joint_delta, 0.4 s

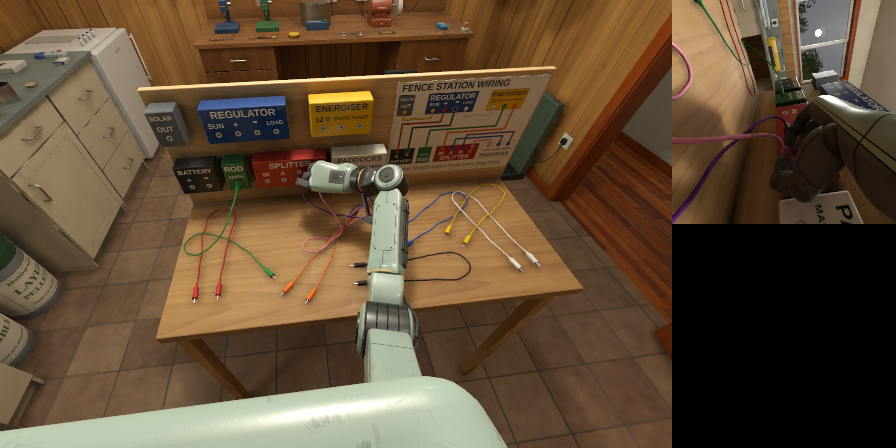R joints -76 41 68 66 -76 -109, 59 762 99, -26 72 -64, -93 -1 36, 10, tips 22 35 129, 24 77 130, 8 53 89, -13 48 80. Torso joints 564. Base. Head 83 48. Camera 39 79 682, 8 66 -74, 99 -12 0

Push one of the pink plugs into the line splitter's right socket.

R500500499500500500492t500504500i500493501m500500500r500500499 B500500500
